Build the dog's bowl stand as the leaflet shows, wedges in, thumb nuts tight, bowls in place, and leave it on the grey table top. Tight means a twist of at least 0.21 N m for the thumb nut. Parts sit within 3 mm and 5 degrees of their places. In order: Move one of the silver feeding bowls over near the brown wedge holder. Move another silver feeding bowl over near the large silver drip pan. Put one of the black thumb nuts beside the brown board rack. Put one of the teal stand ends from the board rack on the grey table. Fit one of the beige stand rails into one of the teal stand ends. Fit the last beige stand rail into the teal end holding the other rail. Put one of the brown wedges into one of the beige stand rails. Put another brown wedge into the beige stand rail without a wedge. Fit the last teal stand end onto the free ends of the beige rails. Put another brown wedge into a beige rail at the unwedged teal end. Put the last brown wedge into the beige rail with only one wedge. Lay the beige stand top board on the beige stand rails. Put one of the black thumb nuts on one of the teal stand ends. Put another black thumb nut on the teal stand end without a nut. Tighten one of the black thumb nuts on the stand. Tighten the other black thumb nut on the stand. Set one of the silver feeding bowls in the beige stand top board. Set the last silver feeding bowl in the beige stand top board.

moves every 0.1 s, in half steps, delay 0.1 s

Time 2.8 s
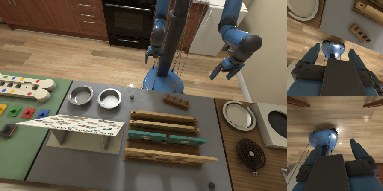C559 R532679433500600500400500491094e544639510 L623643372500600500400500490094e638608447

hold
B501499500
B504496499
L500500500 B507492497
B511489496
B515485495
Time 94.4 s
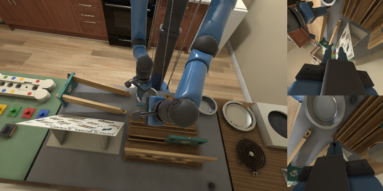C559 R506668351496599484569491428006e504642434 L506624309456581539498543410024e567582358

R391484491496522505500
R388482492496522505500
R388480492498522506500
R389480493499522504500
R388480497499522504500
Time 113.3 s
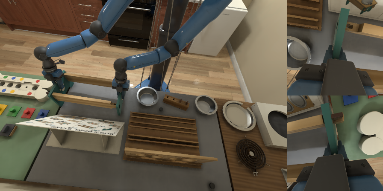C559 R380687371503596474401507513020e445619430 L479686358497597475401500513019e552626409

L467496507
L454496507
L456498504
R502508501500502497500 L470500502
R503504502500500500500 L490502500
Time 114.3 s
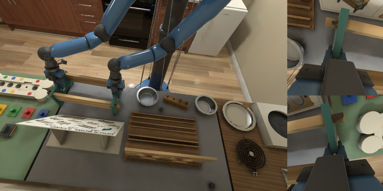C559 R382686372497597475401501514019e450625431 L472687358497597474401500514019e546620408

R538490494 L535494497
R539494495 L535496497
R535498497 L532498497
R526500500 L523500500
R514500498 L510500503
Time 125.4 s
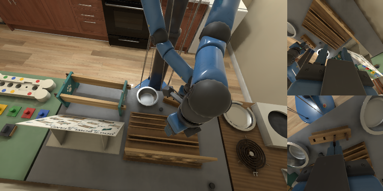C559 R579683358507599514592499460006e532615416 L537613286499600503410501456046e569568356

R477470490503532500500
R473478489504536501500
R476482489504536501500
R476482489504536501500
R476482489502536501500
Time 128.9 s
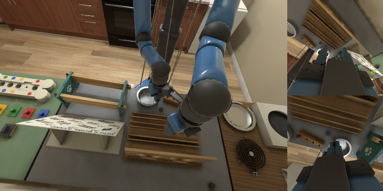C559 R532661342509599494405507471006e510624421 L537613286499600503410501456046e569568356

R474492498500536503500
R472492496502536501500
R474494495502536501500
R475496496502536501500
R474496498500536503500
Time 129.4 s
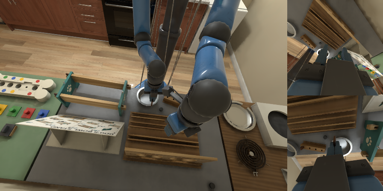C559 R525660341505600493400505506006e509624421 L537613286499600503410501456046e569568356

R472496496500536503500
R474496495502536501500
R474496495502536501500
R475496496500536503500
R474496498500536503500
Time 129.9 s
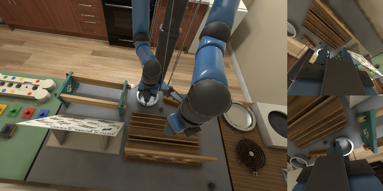C559 R517659340501600493408503540006e507623420 L537613286499600503410501456046e569568356

R474496498502536501500
R475496496502536501500
R475496496499536502500
R476496499499536502500
R474498498500536503500
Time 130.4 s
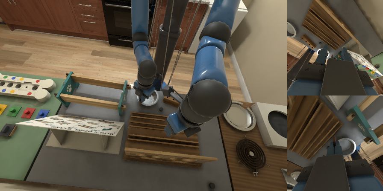C559 R510658339497600494428502569006e505623419 L537613286499600503410501456046e569568356

R472498496500538503500
R471498498502538501500
R473500499500536500500
R473500499499534502500
R472500501500536503500
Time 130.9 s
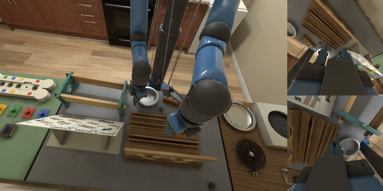C559 R503658338494600496456501590006e503622417 L537613286499600503410501456046e569568356

R473502502500536503500
R472504504500536503500
R470504502502536501500
R470506502500536500500
R468508503499536502500
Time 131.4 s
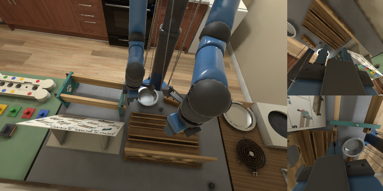C559 R495659339491600500490500599006e501621416 L537613286499600503410501456046e569568356

R466512502500534503500
R470514502500524503500
R475516503499516502500
R486510502
hold
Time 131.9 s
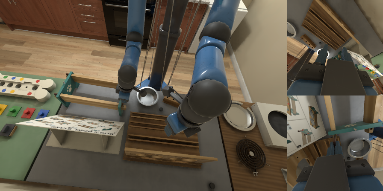C559 R487663339490599501514500599006e498621416 L537613286499600503410501456046e569568356

R500500500
hold
R500500500
R499506502
R496514502
R497516500
R498514499
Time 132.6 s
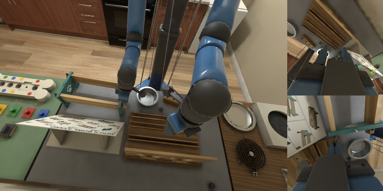C559 R486664339490599501514500599006e497621417 L537613286499600503410501456046e569568356

R500512500
R500512500
hold
hold
hold
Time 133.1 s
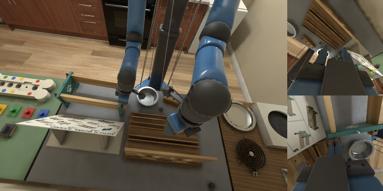C559 R486668339490599501514500599006e497622417 L537613286499600503410501456046e569568356

R499520502
R500540500
R500544500
R500536500
R499528502500500503500
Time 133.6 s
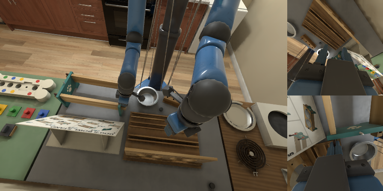C559 R486674339490599502514500599006e497622418 L537613286499600503410501456046e569568356

R500520503
R500512503500500503500
hold
hold
hold
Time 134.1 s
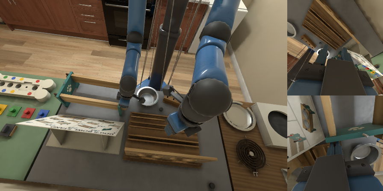C559 R486679339487599501514501599006e498622418 L537613286499600503410501456046e569568356

R500508503501500498518
hold
hold
hold
R500504500
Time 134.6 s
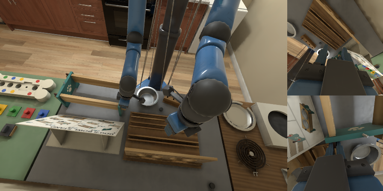C559 R486679339488599502514500599020e498622418 L537613286499600503410501456046e569568356

L500500500
R500496500 L503504502500500500482
R503474500 L511528511500506500500
R506454502 L523552523497512500500
R506466502 L535570530497518500500
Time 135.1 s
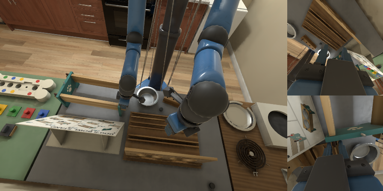C559 R486677339488599502514500599024e498622418 L538616287499600503409501458045e570572357

L541578535497522500500
L542580540497522500500
L542580547494522501500
L544574551496522502500
L546570555497520500500
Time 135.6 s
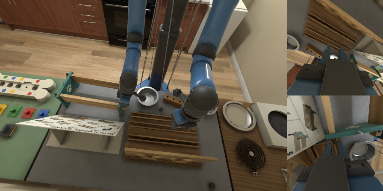C559 R487673339488599502514500599024e498622418 L550639299499600499402498478028e578600369

L544568554498520499500
L542568553500522500500
L543564559501522498500
L547560567501520498500
L549556571501520498500
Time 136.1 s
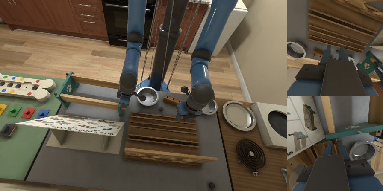C559 R487673339488599502514500599024e498622418 L562657314499600498400499499028e587618386

L549554571501520498500
L552554570501520498500
L553554569504520498500
L553552572504520498500
L555548573501520498500
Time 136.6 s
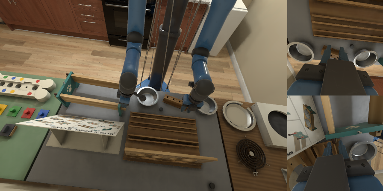C559 R487673339488599502514500599024e498622418 L577672334499600500402499518028e596630407

L551548572501520498500
L543548569502518497500
L535540560504516498500
L527528544503512500500
L514514524
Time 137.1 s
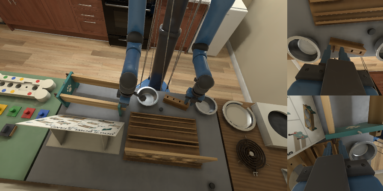C559 R487673340488599502514500599024e498622418 L589685352500600502406500535028e603635428

L505504506
hold
hold
hold
hold
L499518504498500499500
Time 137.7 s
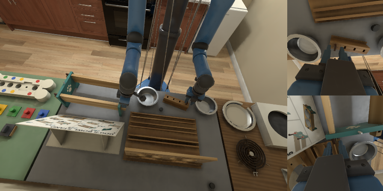C559 R487673339488599502514500599024e498622418 L590686354501600502407500536028e603635431

L499536507
L499538507497500500500
L499532502
L499520502
hold
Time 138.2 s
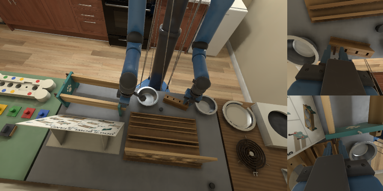C559 R487673339488599502514500599024e498622418 L590694355501600500407501536028e604636433

hold
L500498500500500500472
hold
hold
hold
hold
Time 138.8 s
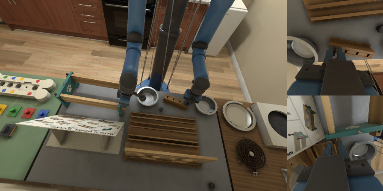C559 R487673339488599502514500599024e498622418 L590694355501600500407501536017e604636433

hold
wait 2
R484476505497502500500 L499472502
R467452513494504498500 L497442500
R450446525491506495500 L492434501500494500500
R437448535486506495500 L480438503500488500500
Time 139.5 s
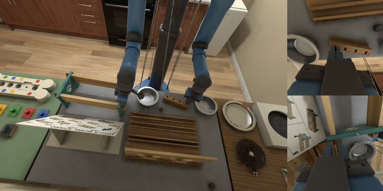C559 R484670340488599500515502599024e497623419 L589690355501600500407501536006e604636433

R428456538486508495500 L459446507500478503500
R424464540486508495500 L441454508499468504500
R421470540486508495500 L434466507499464504500
R421474540486508495500 L433476509499464504500
R421476537488508496500 L433482511499464504500
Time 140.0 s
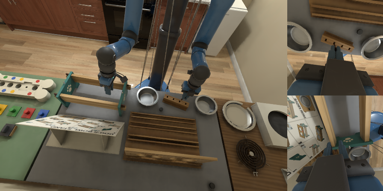C559 R464656351494599487523514596024e489628430 L577674356499600499401499513006e602635430

R423478537487508497500 L435484513499464504500
R437480529490508497500 L435486513499462504500
R454486520492506497500 L437486512499462504500
R475492509 L437488512501462506500
L436488511501462506500
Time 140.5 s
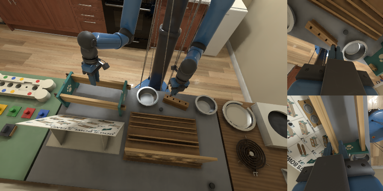C559 R445651360496597476530524592024e483629435 L559670360496600497403496477006e599635427

L434488510501464506500
L434490510502464504500
L433490511500462503500
L433490514500462503500
L437488517502464504500
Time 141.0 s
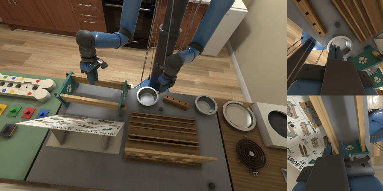C559 R444651360496597476530524592024e483629436 L541667363494600496417493444006e593634423

L437488517503464502500
L435488518503462502500
L434488517502462501500
L434488517502462501500
L433488519503464500500
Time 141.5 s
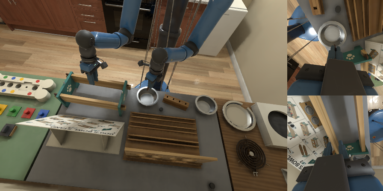C559 R444651360496597476530524592024e483629436 L522664367494600495442493419006e583631419

L432490523503464500500
L430492525504462498500
L430494529504464495500
L432496533503468492500
L444504527503476492500
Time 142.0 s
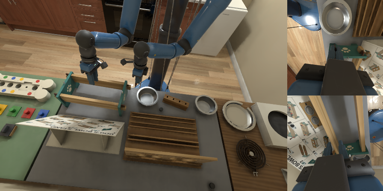C559 R444651360496597476530524592024e483629436 L503662374499600497474497403006e569626415

L460510519505486494500
L480508510502494497500
L496502502500498500500
R502498501
R502498501499500502500
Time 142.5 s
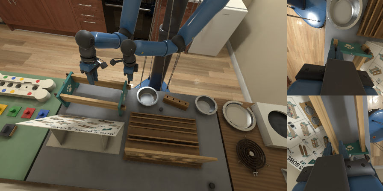C559 R444651360496597476530524592024e483629436 L494663378504600499487500401006e561621414

hold
hold
hold
hold
R500500500 L500500500
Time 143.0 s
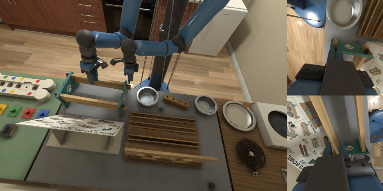C559 R444651360496597476530524592024e483629436 L494663378504600499487500401006e561622414

R500500500
R500500500
hold
L498500499
hold
L496502499
L486506499
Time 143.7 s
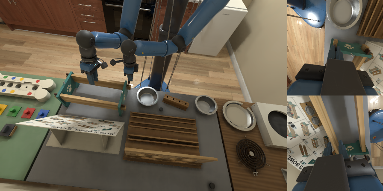C559 R444651360496597476530524592024e483629436 L494663378504600499486500401006e561621414

L483510499
L488514499
L493514499
L497514500
L499510502
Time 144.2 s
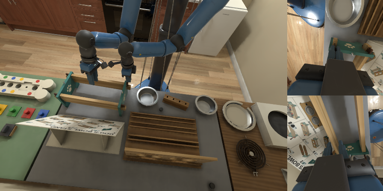C559 R444651360496597476530524592024e483629436 L491667377504600499487500401006e559620414

hold
hold
L497520500
L498540503
L498544503
